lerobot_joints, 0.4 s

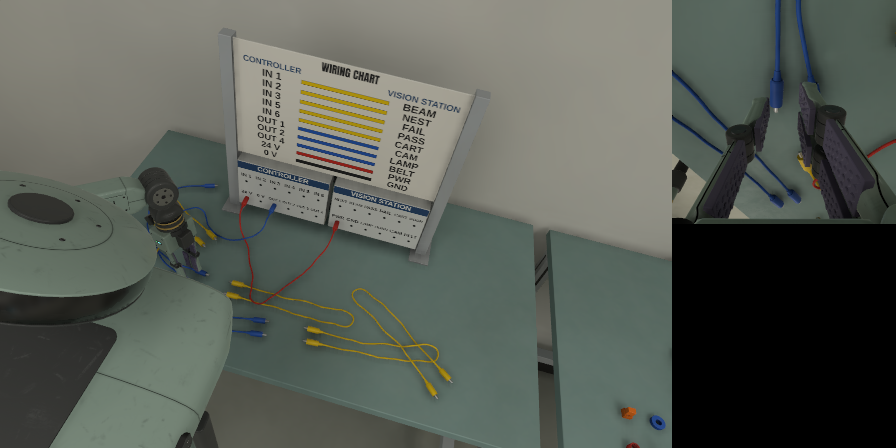R joints -94 107 80 138 62 80 -112, 503 79 53, -6 -17 -98, 94 -35 0, 24. Torso joints 613. Base. Camera -104 -335 1041, 66 8 -75, 25 -96 12
{"j1.pos": -94.3, "j2.pos": 107.2, "j3.pos": 80.3, "j4.pos": 137.6, "j5.pos": 61.9, "j6.pos": 79.8, "j7.pos": -111.6, "grip.pos": 20, "t1.pos": 613.0, "forward.pos": 0.0, "left.pos": 0.0, "turn_left.pos": 0.0}

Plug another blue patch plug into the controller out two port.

{"j1.pos": -94.5, "j2.pos": 105.3, "j3.pos": 85.5, "j4.pos": 138.3, "j5.pos": 67.3, "j6.pos": 78.5, "j7.pos": -107.6, "grip.pos": 20, "t1.pos": 613.0, "forward.pos": 0.2, "left.pos": 0.0, "turn_left.pos": 0.0}
